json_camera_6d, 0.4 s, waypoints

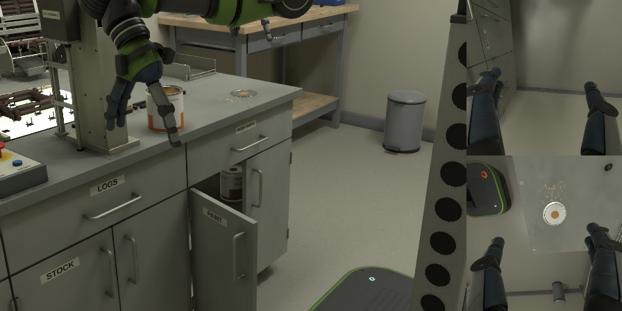R 60 -408 1788, 1 93 38, -78 -23 58, 126, tips 0 -75 146, 12 74 147, -12 74 147. L -153 -44 898, 1 93 38, 78 23 -58, 126, tips 0 75 145, 12 -74 147, -12 -74 147. Camera 1310, 0 -93 -38
{"right": {"position": [0.060, -0.408, 1.788], "rotation": [-0.627, 0.297, -0.721, -0.779, -0.231, 0.583], "gripper": 0.126, "thumb": [0.000, -0.075, 0.146], "index": [0.012, 0.074, 0.147], "middle": [-0.012, 0.074, 0.147]}, "left": {"position": [-0.153, -0.044, 0.898], "rotation": [0.626, -0.297, 0.721, 0.779, 0.231, -0.582], "gripper": 0.126, "thumb": [0.000, 0.075, 0.145], "index": [0.012, -0.074, 0.147], "middle": [-0.012, -0.074, 0.147]}}

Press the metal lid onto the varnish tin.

{"right": {"position": [0.060, -0.408, 1.789], "rotation": [-0.660, 0.288, -0.694, -0.751, -0.241, 0.614], "gripper": 0.110, "thumb": [0.000, -0.063, 0.146], "index": [0.012, 0.061, 0.147], "middle": [-0.012, 0.061, 0.147]}, "left": {"position": [-0.159, -0.044, 0.919], "rotation": [0.627, -0.304, 0.718, 0.779, 0.286, -0.559], "gripper": 0.126, "thumb": [0.000, 0.075, 0.145], "index": [0.012, -0.074, 0.147], "middle": [-0.012, -0.074, 0.147]}}
